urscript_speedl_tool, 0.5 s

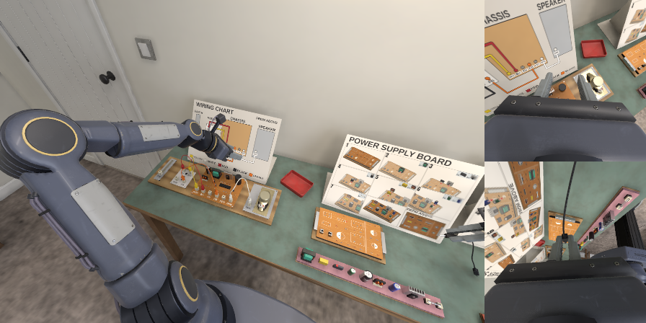R 614 565 248, -56 80 20, -11 17 -98, 11. L -30 518 546, 58 71 40, 56 0 -83, 50. Base. Camera 736, 0 72 69, 100 0 0

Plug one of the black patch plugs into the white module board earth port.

speedl(in_tool([-0.121, -0.042, -0.141, 0.00, 0.35, -0.62]), a=5) # right
rq_move(255) # right
speedl(in_tool([0.000, 0.000, 0.000, 0.00, 0.00, 0.00]), a=5) # left
rq_move(140) # left
set_base([0.000, 0.000, 0.000])
